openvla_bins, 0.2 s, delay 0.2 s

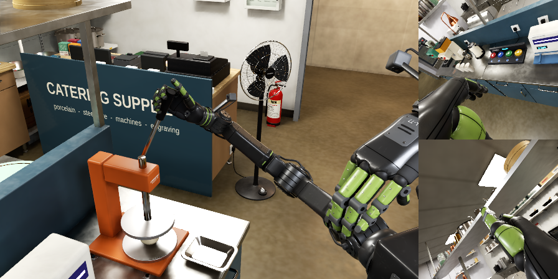R -112 -86 1071, -41 29 -87, -69 -71 9, 0, tips 65 96 80, 23 80 105, 5 85 111, -14 78 106, -32 69 91. L 217 92 523, 0 88 47, 93 -18 33, 96, tips 15 12 123, 21 -106 124, 4 -106 125, -13 -107 122, -28 -104 102. Camera 970, 0 -88 -47

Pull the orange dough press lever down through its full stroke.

141 140 129 142 116 129 0 128 128 128 128 128 128 128 128 128 128 128 128 128 128 128 128 128 128 128 128 128 255 128 128 128 128 128 128 128 128 128 128 128 128 128 128 128
